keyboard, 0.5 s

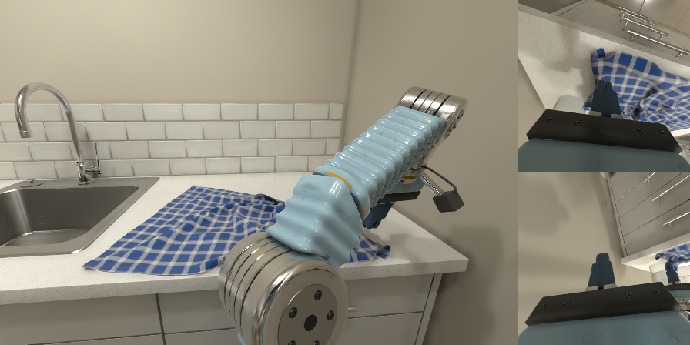R 321 212 74, 32 77 56, -87 0 49, 0. L 230 226 410, -6 94 33, -98 0 -19, 2. Camera 1204, 0 29 96, 100 0 0

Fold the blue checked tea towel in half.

R> a1 w1 L> a5 r19 w12 i1 e2 l3 x2
